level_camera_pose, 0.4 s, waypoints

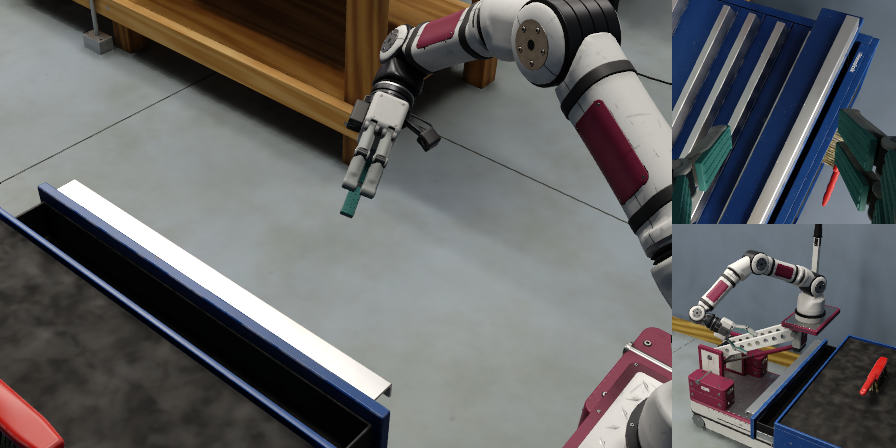R 40 782 1000, -33 43 -84, 14 -86 -50, 78. Camera 959, 1 64 77, 100 -2 0
R510696500467543416514414450078

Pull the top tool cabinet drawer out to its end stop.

R495700488451521416504404473072
